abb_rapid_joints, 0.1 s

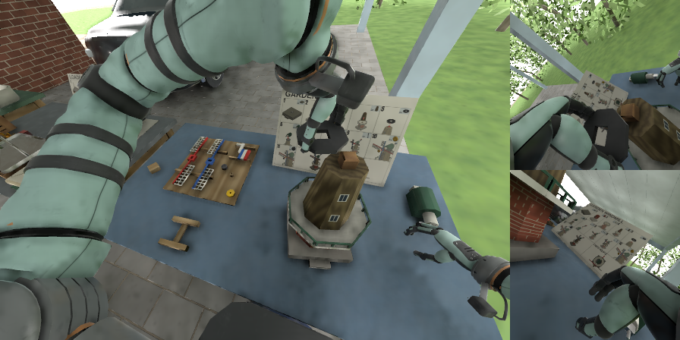R joints 10 79 -23 119 62 -17 29, 467 -284 48, 21 34 -92, 88 35 33, 36, tips 12 15 104, 18 63 105, 3 64 105. L joints 107 50 -49 117 117 -113 99, 452 15 365, 0 0 -100, -88 48 0, 75, tips 14 3 105, 18 -85 105, 4 -85 105. Torso joints 161. Base. Head 20 36. Camera 197 28 551, 60 28 -75, 33 -94 -8
T_ROB_R: MoveAbsJ [9.8,79.0,-23.1,118.9,61.6,-17.1,29.4], vmax, fine, tool0;
T_ROB_R: g_MoveTo 36.0;
T_ROB_R: Set_thumb [12.1,14.9,104.1];
T_ROB_R: Set_index [17.9,63.3,105.3];
T_ROB_R: Set_middle [3.3,63.7,105.5];
T_ROB_L: MoveAbsJ [107.4,50.1,-49.4,116.9,117.2,-112.8,98.7], vmax, fine, tool0;
T_ROB_L: g_MoveTo 75.4;
T_ROB_L: Set_thumb [13.7,3.3,104.7];
T_ROB_L: Set_index [17.5,-84.7,105.3];
T_ROB_L: Set_middle [3.8,-84.7,105.0];
Set_torso [161.1];
Set_base [0.0,0.0,0.0];
Set_head [20.0,36.1];

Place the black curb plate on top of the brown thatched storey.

T_ROB_R: MoveAbsJ [9.8,79.0,-23.2,118.9,61.6,-17.1,29.4], vmax, fine, tool0;
T_ROB_R: g_MoveTo 35.9;
T_ROB_R: Set_thumb [12.2,15.0,104.1];
T_ROB_R: Set_index [17.7,62.7,105.3];
T_ROB_R: Set_middle [3.3,63.6,105.5];
T_ROB_L: MoveAbsJ [110.6,43.9,-51.5,114.8,115.8,-113.3,103.1], vmax, fine, tool0;
T_ROB_L: g_MoveTo 60.6;
T_ROB_L: Set_thumb [15.0,-13.5,105.6];
T_ROB_L: Set_index [17.5,-74.5,107.1];
T_ROB_L: Set_middle [3.8,-78.9,105.3];
Set_base [0.0,-0.2,0.0];
